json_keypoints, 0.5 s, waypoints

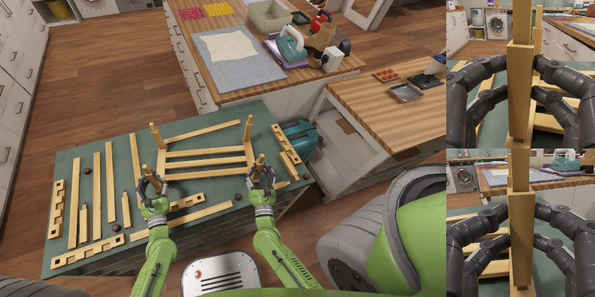R 416 -211 135, 98 -18 0, -18 -98 0, 18, tips 18 -16 146, 18 17 146, -18 17 146, -18 -17 146. L 449 187 136, 99 12 0, 12 -99 0, 18, tips 19 17 145, 18 -17 145, -18 -17 145, -18 17 146. Base. Camera 98 -13 804, 54 -10 -84, -19 -98 0
{"right": {"points": [297.4, -189.7, 135.5, 418.9, -192.3, 135.4, 412.2, -229.5, 135.3], "thumb": [18.0, -16.2, 145.9], "index": [18.4, 17.5, 145.6], "middle": [-18.4, 17.1, 145.5], "ring": [-18.4, -16.7, 145.9]}, "left": {"points": [329.8, 172.5, 136.0, 451.2, 167.7, 135.8, 446.7, 205.7, 135.8], "thumb": [18.7, 17.1, 145.5], "index": [18.4, -17.1, 145.2], "middle": [-18.4, -17.1, 145.4], "ring": [-18.4, 17.2, 145.6]}, "base": [0.0, 0.0, 0.000]}

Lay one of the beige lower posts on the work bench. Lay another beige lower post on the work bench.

{"right": {"points": [297.2, -190.3, 153.6, 417.4, -200.2, 153.3, 413.3, -222.8, 153.2], "thumb": [18.1, 7.4, 134.3], "index": [18.4, -15.4, 128.1], "middle": [-18.4, -14.9, 128.2], "ring": [-18.4, 15.8, 128.4]}, "left": {"points": [330.6, 172.2, 154.3, 451.1, 174.7, 154.1, 448.3, 198.3, 154.2], "thumb": [18.7, -4.5, 135.4], "index": [18.4, 13.4, 129.6], "middle": [-18.4, 14.8, 128.5], "ring": [-18.4, -14.2, 128.9]}, "base": [-0.2, 0.3, 0.001]}
